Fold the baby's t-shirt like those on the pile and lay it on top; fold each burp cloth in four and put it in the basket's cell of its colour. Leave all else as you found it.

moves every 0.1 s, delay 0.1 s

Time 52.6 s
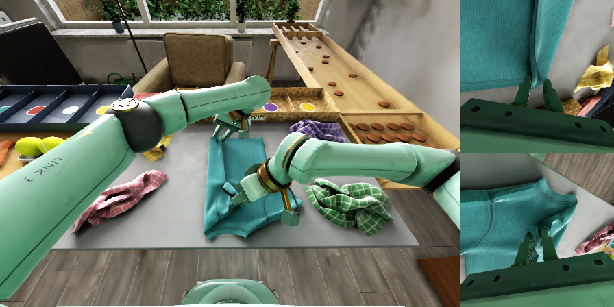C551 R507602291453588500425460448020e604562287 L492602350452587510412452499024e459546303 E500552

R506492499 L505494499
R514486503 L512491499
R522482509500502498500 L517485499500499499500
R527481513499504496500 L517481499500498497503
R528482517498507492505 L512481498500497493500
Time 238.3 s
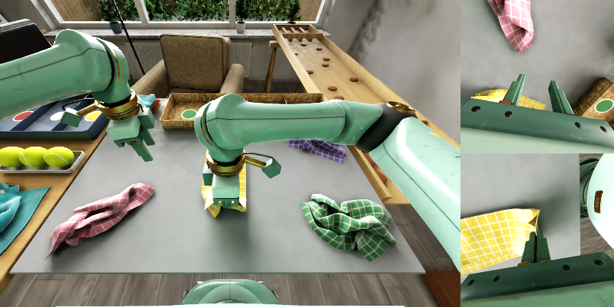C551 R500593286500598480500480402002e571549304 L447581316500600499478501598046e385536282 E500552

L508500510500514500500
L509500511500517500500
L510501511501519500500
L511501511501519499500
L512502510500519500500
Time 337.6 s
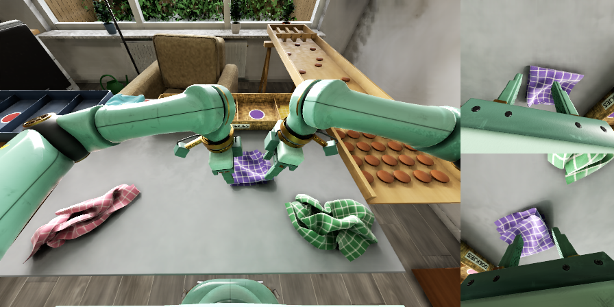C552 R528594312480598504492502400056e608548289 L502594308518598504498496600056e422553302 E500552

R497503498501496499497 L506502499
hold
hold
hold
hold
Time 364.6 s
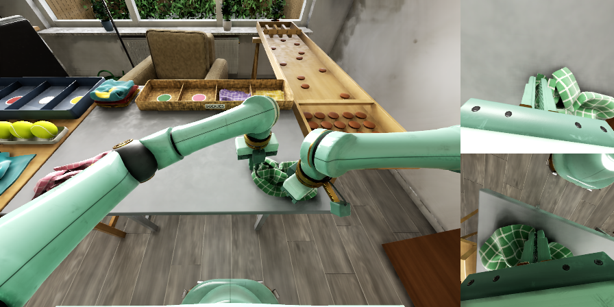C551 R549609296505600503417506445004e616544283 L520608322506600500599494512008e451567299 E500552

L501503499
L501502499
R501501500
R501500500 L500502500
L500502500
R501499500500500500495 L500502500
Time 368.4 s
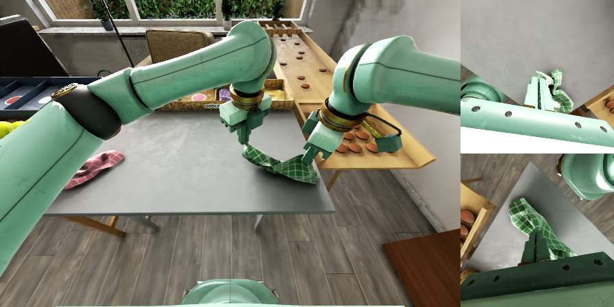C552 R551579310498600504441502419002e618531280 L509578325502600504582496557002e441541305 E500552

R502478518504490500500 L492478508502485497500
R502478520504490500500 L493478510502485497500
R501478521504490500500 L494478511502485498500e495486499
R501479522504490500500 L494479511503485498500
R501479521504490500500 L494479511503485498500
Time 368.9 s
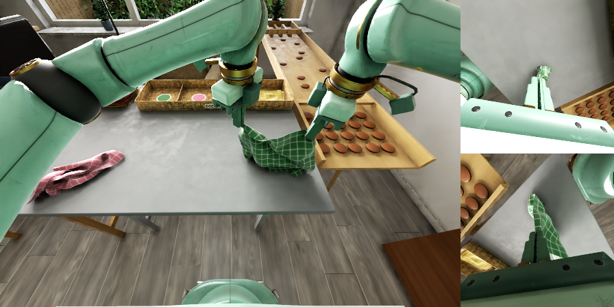C551 R552567321496599510457507410002e617527281 L506567330506599509563489577002e437532305 E500552

R500479521504490500500 L493479512503485497500
R499479521504490500500 L493479512502485497500
R500480520504490500500 L494479512502485497500
R500480520505490500500 L495479512503486498500
R501480519505492500500 L496480511503487497500
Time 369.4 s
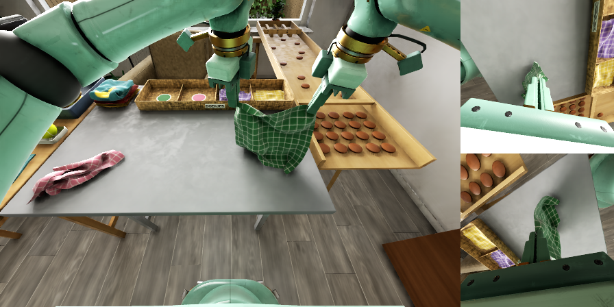C552 R552557332494599515474513404002e613524284 L503556337507599515539483591002e435524304 E500552

R501480518505494499500 L495480511503489497500
R501480517504494499500 L495480512503490497500
R501480517504494499500 L495481512503490497500
R500481518505495500500 L496481512503489497500
R500482518505495499500 L496481513503489497500
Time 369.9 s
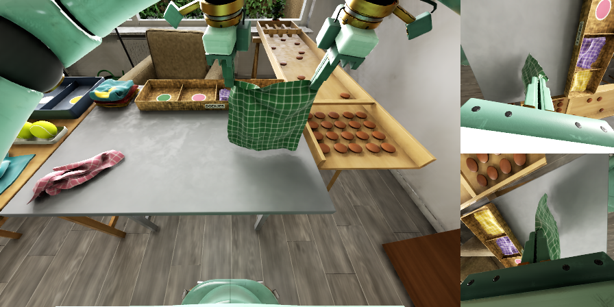C551 R552547342493597521486520403002e609522287 L501546343509597521519477595002e435517303 E500552

R500482517505494499500 L496481513503490496500
R500481517505494499500 L496481513503490496500
R500481516505495500500 L496481513503490497500
R501482514504495500500 L498483512503490497500
R501489509 L499489507
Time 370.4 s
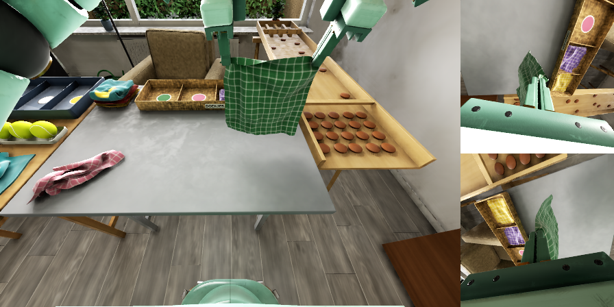C552 R553537351491596528495528404002e604519290 L499537350510596528500472596002e436512301 E500552

hold
hold
hold
R500499499
hold
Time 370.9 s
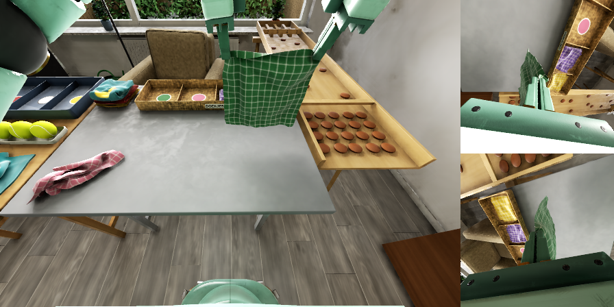C551 R553536353491595529497529404002e602518291 L499535351510595529496471596002e437511301 E500552

hold
hold
hold
hold
hold
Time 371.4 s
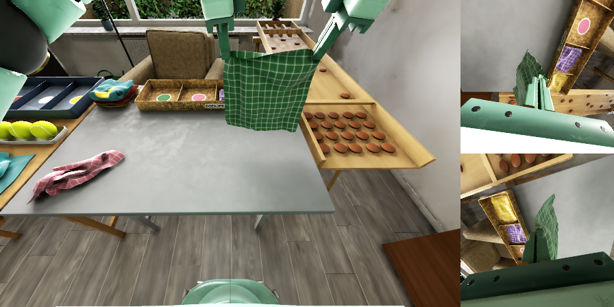C552 R553535353491595529497529404002e602518291 L499535351510595529496471596002e437511301 E500552

hold
hold
hold
hold
hold
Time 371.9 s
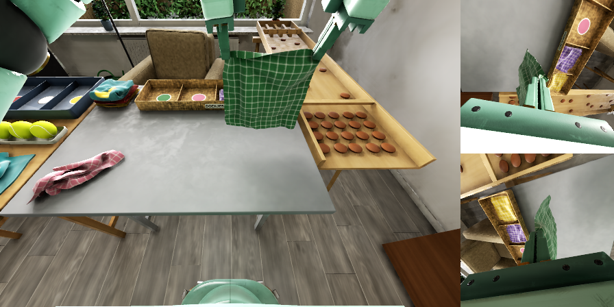C552 R553535353491595529497529404002e602518291 L499535351510595529496471596002e437511301 E500552

hold
hold
hold
hold
hold
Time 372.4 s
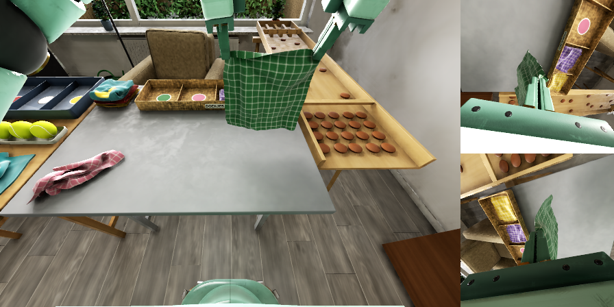C552 R553536353491595529497529404002e602518291 L499535351510595529496471596002e437511301 E500552

hold
hold
hold
hold
hold
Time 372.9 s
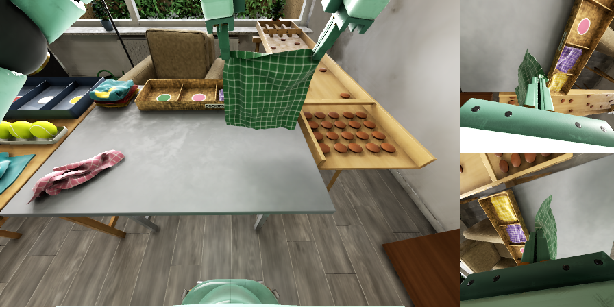C552 R553536353491595529497529404002e602518291 L499535351510595529496471596002e437511301 E500552

hold
hold
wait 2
B501502500
B503506500
L499499500500499500500 B505510500
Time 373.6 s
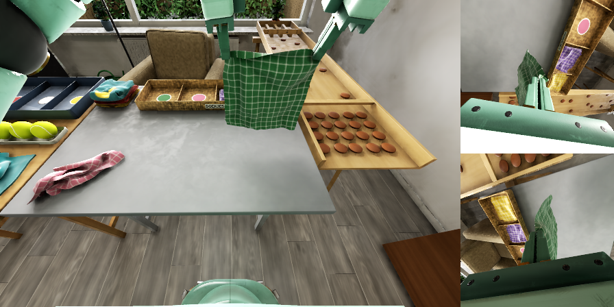C551 R553535353490595529497529404002e602518291 L499535351510595529496471596002e437511301 E500552

B507514500
B510519500
B512523500
B514527500
B515530500
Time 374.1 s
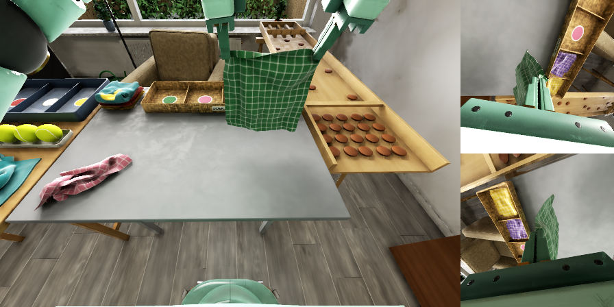C552 R553536353490595529497529404002e603518290 L499535351510595529495471596002e438510300 E500552

B517532500
B518534501
B519536501
B519538500
B520539500
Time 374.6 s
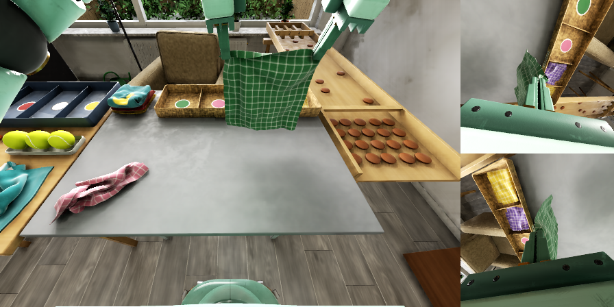C551 R553536353490595529497529404002e604518290 L499535351510595529495471596002e439510300 E500552

B519538500
B519537500
B519537500
B518535500
B517532500
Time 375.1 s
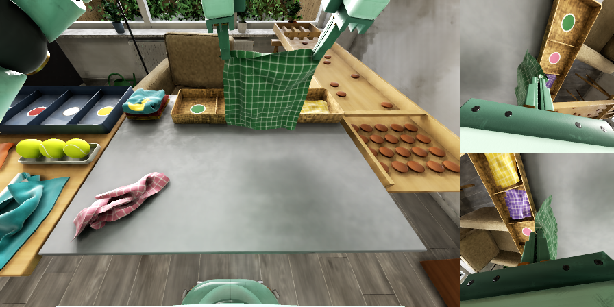C552 R553535353491595529497529404002e604518290 L499535351510595529495471596002e439510300 E500552

B515530500
B514527500
B512523500
B510519501
B507514501
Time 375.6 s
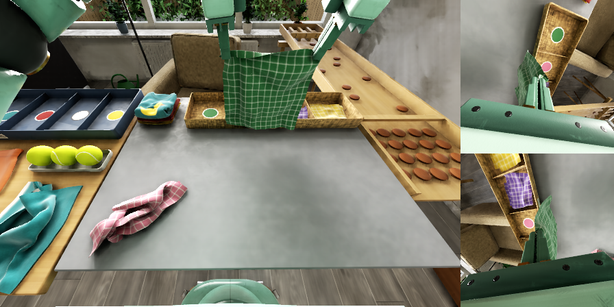C552 R553536353491595529497529404002e603518290 L499535351510595529495471596002e438510300 E500552

B505510500
B503506500
hold
hold
hold
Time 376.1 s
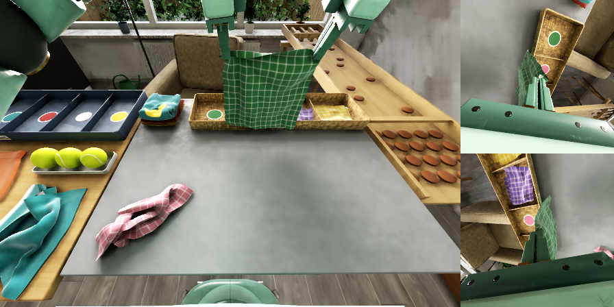C552 R553536353491595529497529404002e602518291 L499535351510595529495471596002e437510301 E500552

hold
hold
hold
hold
hold
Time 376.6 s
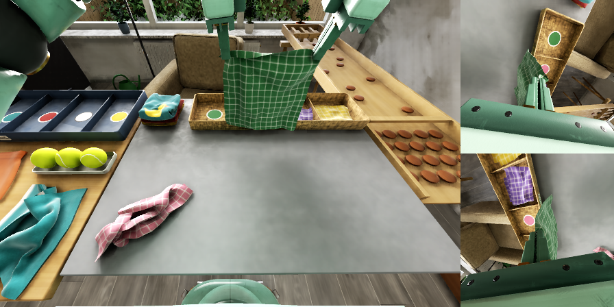C552 R553536353491595529497529404002e602518291 L499535351510595529495471596002e437510301 E500552

hold
hold
hold
hold
hold
